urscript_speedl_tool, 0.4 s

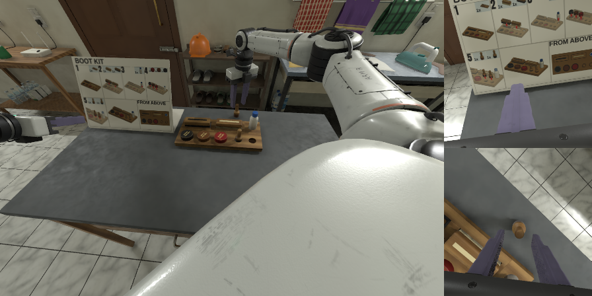R 78 395 637, -3 100 6, 87 -1 49, 49. L -499 323 416, 8 54 84, 100 0 -9, 0. Base. Head -40 49. Camera 1277, 0 75 66, 100 0 0

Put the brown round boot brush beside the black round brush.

speedl(in_tool([0.004, 0.002, 0.097, 0.02, 0.02, 0.03]), a=5) # right
rq_move(157) # right
speedl(in_tool([0.000, 0.000, 0.000, 0.00, 0.00, 0.00]), a=5) # left
rq_move(255) # left
set_base([0.000, 0.000, 0.000])
set_head([0.00, 0.00])
